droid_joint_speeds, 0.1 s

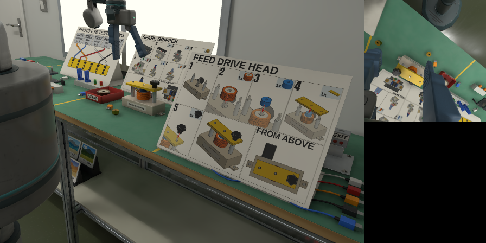R joints -9 25 121 0 33 -9, 478 71 222, 0 0 -100, -31 95 0, 86. Torso joints 306. Base. Camera -149 -643 364, 77 53 -37, 59 -81 6

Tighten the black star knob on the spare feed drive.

[-0.02, -0.11, 0.14, 0.15, -0.02, -0.74, 0.01, 0.000, 0.000, 0.000, 0.00]
